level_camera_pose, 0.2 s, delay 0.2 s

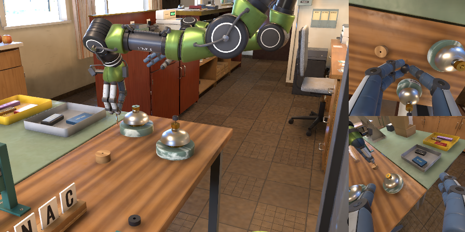R -71 251 1253, -73 54 -41, -45 7 89, 126, tips 0 -75 146, 12 74 147, -12 74 147. L -178 334 972, 0 100 -4, 34 4 94, 7, tips 0 12 145, 12 -13 147, -12 -11 146. Camera 465, 0 35 94, 100 0 0
R482563563427554459455507589126t500500500i500500500m500500500 L455584493500600496534504594007t500500500i500500500m500500500

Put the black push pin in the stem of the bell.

L464576519499600493534507594000t500491496i500509497m500508497
